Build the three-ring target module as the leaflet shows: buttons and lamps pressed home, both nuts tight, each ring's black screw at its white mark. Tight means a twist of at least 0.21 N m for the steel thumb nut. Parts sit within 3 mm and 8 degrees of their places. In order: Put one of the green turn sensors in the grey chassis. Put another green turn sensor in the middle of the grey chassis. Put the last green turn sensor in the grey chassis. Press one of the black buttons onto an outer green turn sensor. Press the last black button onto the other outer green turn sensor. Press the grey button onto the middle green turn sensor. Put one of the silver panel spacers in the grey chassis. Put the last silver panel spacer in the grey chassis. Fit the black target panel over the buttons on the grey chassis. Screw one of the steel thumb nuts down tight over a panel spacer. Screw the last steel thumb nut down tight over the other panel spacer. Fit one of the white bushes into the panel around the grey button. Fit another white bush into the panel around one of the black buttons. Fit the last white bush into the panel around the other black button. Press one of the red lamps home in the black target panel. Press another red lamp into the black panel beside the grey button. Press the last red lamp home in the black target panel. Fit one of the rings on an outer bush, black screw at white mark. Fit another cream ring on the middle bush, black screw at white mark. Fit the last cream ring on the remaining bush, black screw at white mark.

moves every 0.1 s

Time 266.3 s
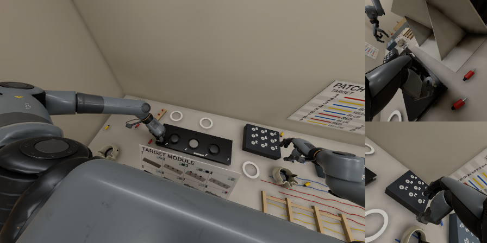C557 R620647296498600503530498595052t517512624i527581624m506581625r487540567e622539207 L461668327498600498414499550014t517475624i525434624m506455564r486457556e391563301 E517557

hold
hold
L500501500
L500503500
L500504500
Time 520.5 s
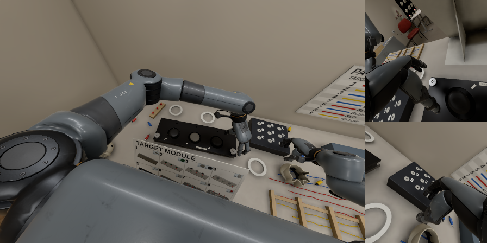C557 R620647296498600503530498595052t517512624i527581624m506581625r487540567e622539207 L559642309497600500452498588096t517513622i529394623m506393625r487460567e468569322 E517557

L487503530500485499500
L487503529500485500500
L487503529500486500500
L488503530500485500500
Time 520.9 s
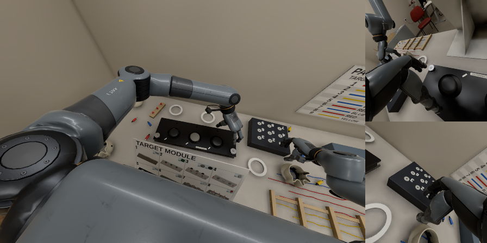C557 R620646296498600503530498595052t517512624i527581624m506581625r487540567e622539207 L553643322497600499434499575096t517513622i529394623m506393625r487460567e459568325 E517557

L488503529500485500500
L487502530500486500500
L487502530501486500500e485495502
L487503529501485500500
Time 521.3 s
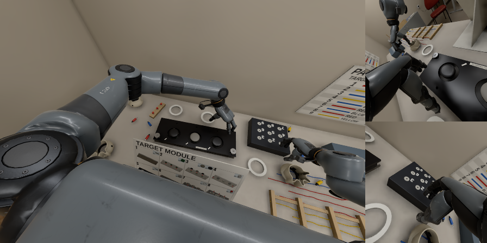C557 R620647296498600503530498595052t517512624i527581624m506581625r487540567e622539207 L547645335497600499418498558096t517513622i529394623m506393625r487460567e452568326 E517557

L487503528500485500500
L487504528500486500500
L489506529500486500500
L491507529500485500500e495500500
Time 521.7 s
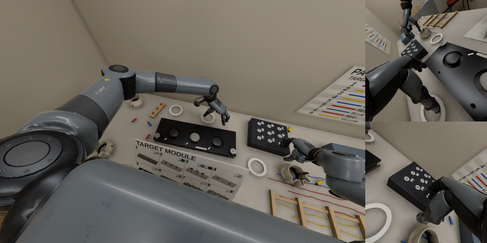C557 R620647296498600503530498595052t517512624i527581624m506581625r487540567e622539207 L542647348498600498408499538096t517513622i529394623m506393625r487460567e447568326 E517557

L494509529501485500500
L495511528501486500500
L496514525500487499500
L497515523500488499500
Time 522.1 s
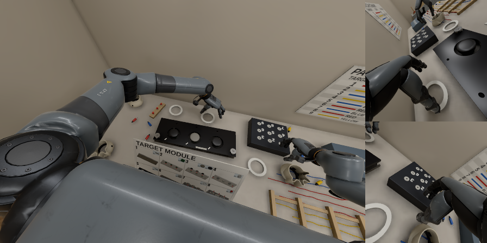C557 R620647296498600503530498595052t517512624i527581624m506581625r487540567e622539207 L540653360499600497402499518096t517513622i529394623m506393625r487460567e448570326 E517557

L497516519501490500500
L497516513501493500500
L498516505e506505498
L499513501500499500500
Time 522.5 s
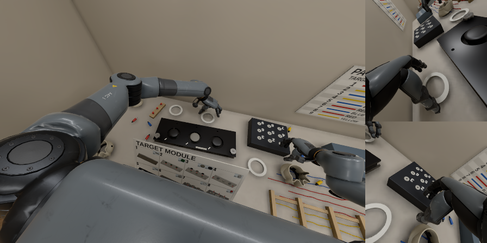C557 R620647296498600503530498595052t517512624i527581624m506581625r487540567e622539207 L539660364499600498400499509096t517513622i529394623m506393625r487460567e451573324 E517557

L500507500
hold
hold
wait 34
L500501500
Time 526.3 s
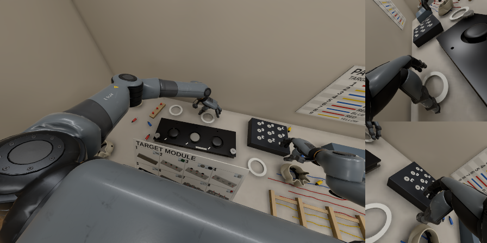C557 R620647296498600503530498595052t517512624i527581624m506581625r487540567e622539207 L539661364499600498400499509096t517513622i529394623m506393625r487460567e451574324 E517557

L500503500
L500506499500500499500
L500508499
L500508499500500499500
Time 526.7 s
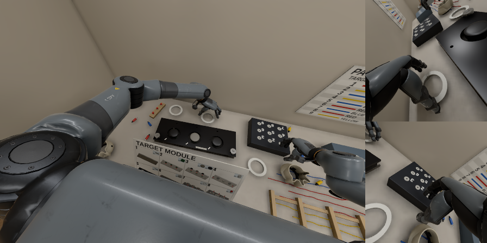C557 R620647296498600503530498595052t517512624i527581624m506581625r487540567e622539207 L539663364500600498400500509096t517513622i529394623m506393625r487460567e452576323 E517557

L500507499500500499500
L499505500
L499503500
hold
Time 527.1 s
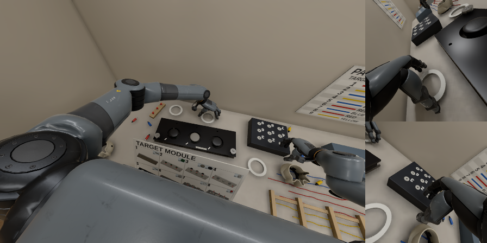C557 R620647296498600503530498595052t517512624i527581624m506581625r487540567e622539207 L539665364501600498400501509096t517513622i529394623m506393625r487460567e453578322 E517557

hold
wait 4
L500501500
L500502500
L500503500
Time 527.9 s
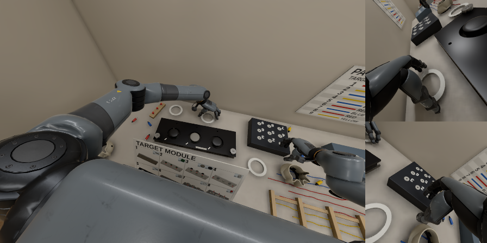C557 R620647296498600503530498595052t517512624i527581624m506581625r487540567e622539207 L539666364501600498400501509096t517513622i529394623m506393625r487460567e453578322 E517557

L501503500
L501503499500500499500
L500503499
L499503500
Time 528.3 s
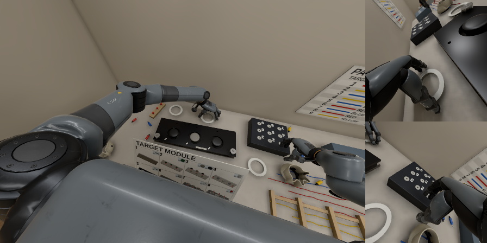C557 R620647296498600503530498595052t517512624i527581624m506581625r487540567e622539207 L539668364501600498400502509096t517513622i529394623m506393625r487460567e453579322 E517557

hold
L500501500
hold
L500500500
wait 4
Lt500489502i500504501m500504500
